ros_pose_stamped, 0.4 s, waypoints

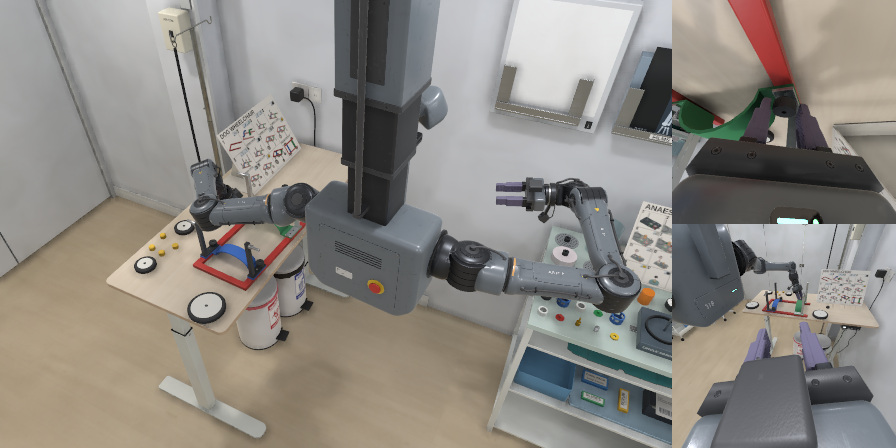R 397 -223 1305, -31 94 -14, 93 33 17, 44. L 267 712 934, 45 -21 -87, 43 90 0, 37. Base. Camera -876 -413 2228, 64 39 -66, 51 -86 -1
right_pose: {position: {x: 0.3967, y: -0.2228, z: 1.3046}, orientation: {x: -0.390, y: -0.648, z: -0.428, w: 0.495}}
right_gripper: {position: 0.0441}
left_pose: {position: {x: 0.2666, y: 0.7124, z: 0.9343}, orientation: {x: 0.211, y: 0.944, z: -0.056, w: 0.248}}
left_gripper: {position: 0.0367}
base: {forward: 0.0000, left: 0.0000, turn_left: 0.000}

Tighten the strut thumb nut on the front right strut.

right_pose: {position: {x: 0.3962, y: -0.2236, z: 1.3043}, orientation: {x: -0.390, y: -0.648, z: -0.427, w: 0.495}}
left_pose: {position: {x: 0.2677, y: 0.7139, z: 0.9353}, orientation: {x: -0.196, y: 0.946, z: 0.053, w: 0.251}}
